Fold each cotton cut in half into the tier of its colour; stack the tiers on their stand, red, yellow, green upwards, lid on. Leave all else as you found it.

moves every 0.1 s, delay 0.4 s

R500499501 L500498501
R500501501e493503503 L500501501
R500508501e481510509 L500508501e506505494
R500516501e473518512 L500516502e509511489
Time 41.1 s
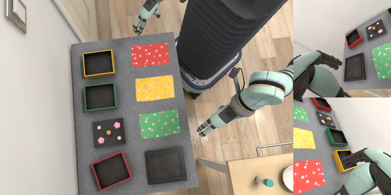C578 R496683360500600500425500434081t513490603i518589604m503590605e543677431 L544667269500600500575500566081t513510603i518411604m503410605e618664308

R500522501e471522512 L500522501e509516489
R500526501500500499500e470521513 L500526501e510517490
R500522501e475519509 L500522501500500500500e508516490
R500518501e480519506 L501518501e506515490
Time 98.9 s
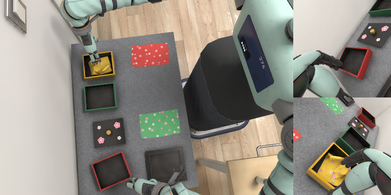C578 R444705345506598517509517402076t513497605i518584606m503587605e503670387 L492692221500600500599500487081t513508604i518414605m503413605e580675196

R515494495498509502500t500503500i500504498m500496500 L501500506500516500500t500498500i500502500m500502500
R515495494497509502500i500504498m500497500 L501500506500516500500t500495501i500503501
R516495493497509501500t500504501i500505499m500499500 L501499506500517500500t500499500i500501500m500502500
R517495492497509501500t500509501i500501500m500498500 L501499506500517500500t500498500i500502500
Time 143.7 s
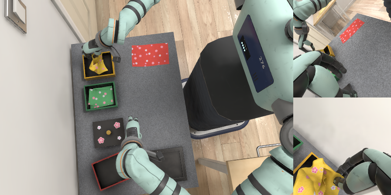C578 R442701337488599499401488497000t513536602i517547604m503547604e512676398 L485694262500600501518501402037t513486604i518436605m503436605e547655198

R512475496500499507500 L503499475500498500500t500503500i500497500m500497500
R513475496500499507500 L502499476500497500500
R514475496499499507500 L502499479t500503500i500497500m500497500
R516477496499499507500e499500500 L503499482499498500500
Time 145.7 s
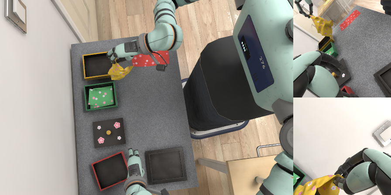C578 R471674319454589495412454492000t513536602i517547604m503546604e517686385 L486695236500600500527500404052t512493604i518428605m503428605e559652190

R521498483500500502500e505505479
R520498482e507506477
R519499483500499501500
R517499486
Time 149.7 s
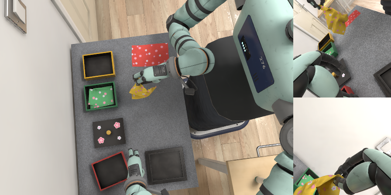C578 R490674302450587494414450490000t513536602i517547604m503546604e525693365 L486695236500600500527500404052t512493604i518428605m503428605e559652190

hold
hold
hold
hold
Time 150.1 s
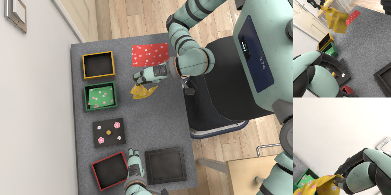C578 R490674302450587494414450490000t513536602i517547604m503546604e525693365 L486695236500600500527500404052t512493604i518428605m503428605e559652190

hold
hold
R500498503500498500500
R499498506500497500500
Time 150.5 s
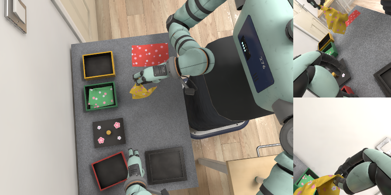C578 R490674302450587494414450490000t513536602i517547604m503546604e525693365 L486695236500600500527500404052t512493604i518428605m503428605e559652190

R497499510500494499500
R495500514500491499500e484489532
R494499516500489499500e481484540
R494499517500488499500e482480544
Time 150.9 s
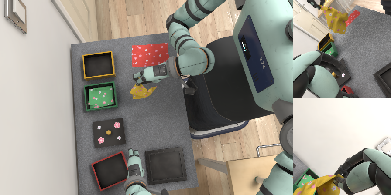C578 R489674302450587493414450488000t513536602i517547604m503546604e524693367 L486695236500600500527500404052t512493604i518428605m503428605e559652190

R495499516501487499500e488480544
R498499512501486498500e519507525
R500498509500486499500e559541493
R498499511500489500500e580551465
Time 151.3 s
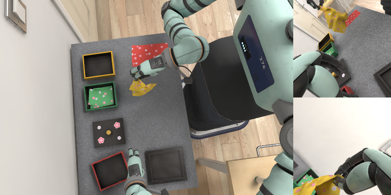C578 R487674307453587488416451478000t513536602i517546604m503546604e519689379 L486695236500600500527500404052t512493604i518428605m503428605e559652190

R496501513501490500500e582539444
R496503512501489500500e567520438
R498503510500489500500e525506477
R499502509501488500500e490499521
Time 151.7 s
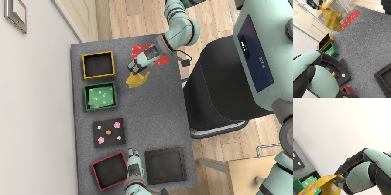C578 R486674312458588479421453460000t513536602i517546604m503546603e529693388 L486695236500600500527500404052t512493604i518428605m503428605e559652190

R498501508501488500500e478495537
R499501507500488499500e482493534
R500501506500487499500i500494498e486493526
R501501504501487499500e488493520
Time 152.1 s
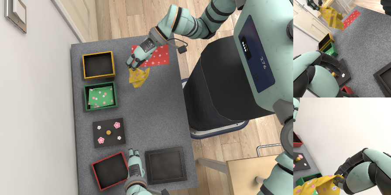C578 R485675316463589473429454446000t513536602i517546604m503546603e553704369 L486695236500600500527500404052t512493604i518428605m503428605e559652190

R501501503501487499500e488493517
R500501503500487499500e489492516
R499502502500487498500t501507498e489492514
R500502502500487499500e489492511
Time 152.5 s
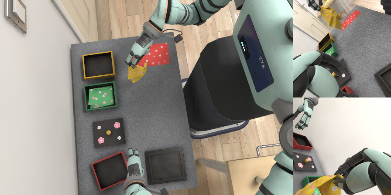C578 R484677319470589467441455433000t513536602i517546604m503546603e546701384 L486695236500600500527500404052t512493604i518428605m503428605e559652190

R502503500501491499500i499494498e493496506
R503504498502497499500i499493498
R504506495502499499500m500499500
R506508492502500499500
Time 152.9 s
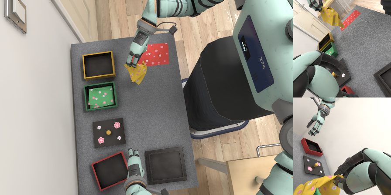C578 R484678320479590463455457422000t513536602i518546604m503546603e541698391 L486695236500600500527500404052t512493604i518428605m503428605e559652190

R507509490502500499500t502508497i500493497m500498500
R509511488502500499500
R509512488502500499500i500492497
R509511488502500499500
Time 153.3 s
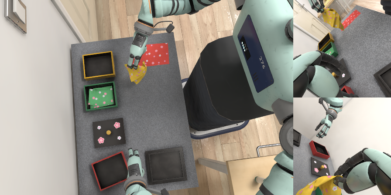C578 R485680319483592463461460417000t512536603i517546605m503546603e540697392 L486695236500600500527500404052t512493604i518428605m503428605e559652190

R510510488502500499500
R509509489503500499500e506504488
R508508489503500499500
R508508490502500499500
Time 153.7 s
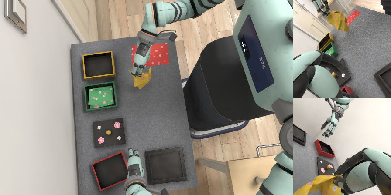C578 R489687313485593467460464416000t513536603i518546605m503545604e543699388 L486695236500600500527500404052t512493604i518428605m503428605e559652190

R507509491502500498500
R507510491503500498500
R507510491503500499500
R508509490503500499500
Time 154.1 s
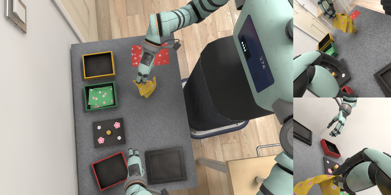C578 R492691308486595470459467415000t513536603i518546605m503544604e545701384 L486695236500600500527500404052t512493604i518428605m503428605e559652190

R508509490503500499500e499501495
R508508491503500499500e494498502
R508508491502500499500e494498501
R508508491502500498500
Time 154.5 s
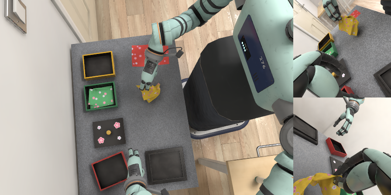C578 R495696304488596474459472413000t513536603i518546605m503544604e547702381 L486695236500600500527500404052t512493604i518428605m503428605e559652190

R508509491503500498500
R507508490503499499500e497499495
R507507489502500499500e490497500
R508508490502500499500e491498499
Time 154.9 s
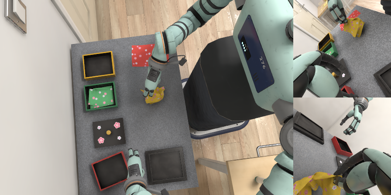C578 R498700299490597479458476412000t513536603i518546605m503544604e546702380 L486695236500600500527500404052t512493604i518428605m503428605e559652190

R508508491503500499500e497500493
R508507490503500498500e495499493
R508506489502500498500e489496497
R508507489502500499500e490497496
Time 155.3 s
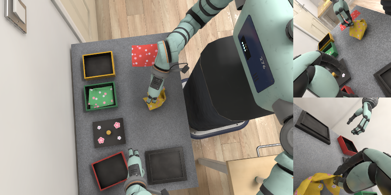C578 R501705294492598483458481411000t513536603i518546605m503544604e545701378 L486695236500600500527500404052t512493604i518428605m503428605e559652190

R508507489503500499500e492497494
R509506489503500499500e488496495
R509506489502500499500e490497494
R508507489502500498500e491497493
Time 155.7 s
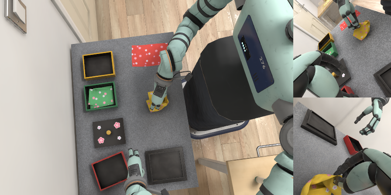C578 R505709288495599488457487411000t513536603i518546605m503544604e541701375 L486695236500600500527500404052t512493604i518428605m503428605e559652190

R508507489502500498500e488495494
R508507490503499499500e485494494
R509507490503499499500e484493494
R509506490502500498500e484493493
